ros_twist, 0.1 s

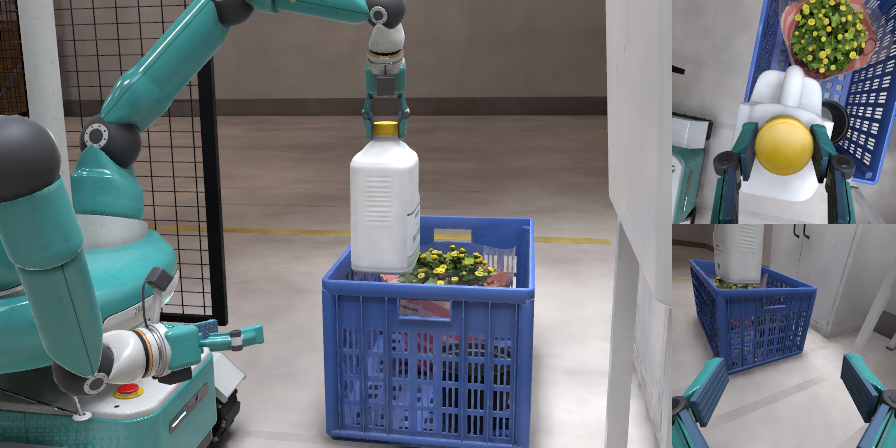R 414 -138 356, 56 83 -7, 82 -54 17, 96. L 543 348 581, -7 37 -93, 99 17 0, 46. Camera 803 -1175 763, -22 95 -23, 97 22 -2

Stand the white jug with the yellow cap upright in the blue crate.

right_twist: {linear: {x: 0.000, y: 0.000, z: 0.000}, angular: {x: 0.00, y: 0.00, z: 0.00}}
right_gripper: {position: 0.096}
left_twist: {linear: {x: 0.006, y: 0.017, z: -0.169}, angular: {x: 0.00, y: 0.00, z: 0.00}}
left_gripper: {position: 0.036}
